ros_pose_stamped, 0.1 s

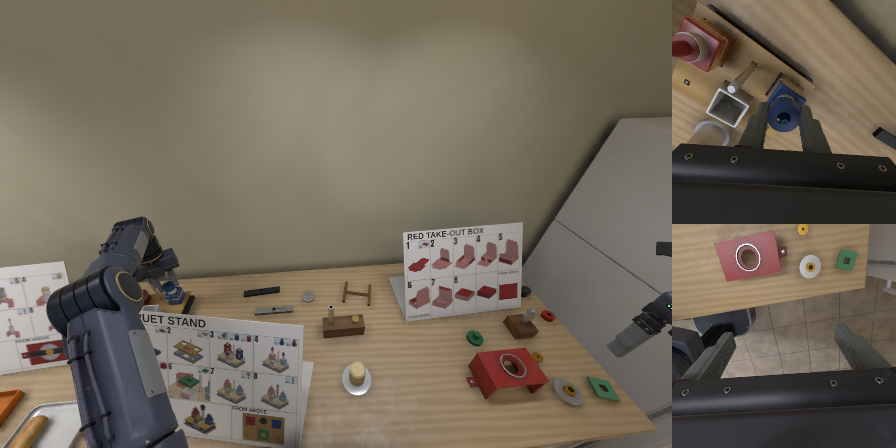R 253 -535 339, 0 0 -100, 0 -100 0, 110. L 576 539 118, 0 1 -100, 58 -81 -1, 32. Base. Camera 60 -1 743, 80 -1 -60, -1 -100 0
right_pose: {position: {x: 0.2532, y: -0.5346, z: 0.3389}, orientation: {x: -1.000, y: 0.000, z: 0.001, w: 0.000}}
right_gripper: {position: 0.1100}
left_pose: {position: {x: 0.5761, y: 0.5388, z: 0.1180}, orientation: {x: -0.952, y: -0.305, z: -0.002, w: 0.004}}
left_gripper: {position: 0.0325}
base: {forward: 0.0000, left: 0.0000, turn_left: 0.000}

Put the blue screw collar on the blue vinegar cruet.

left_pose: {position: {x: 0.5763, y: 0.5384, z: 0.1097}, orientation: {x: -0.953, y: -0.304, z: -0.002, w: 0.004}}
left_gripper: {position: 0.0000}
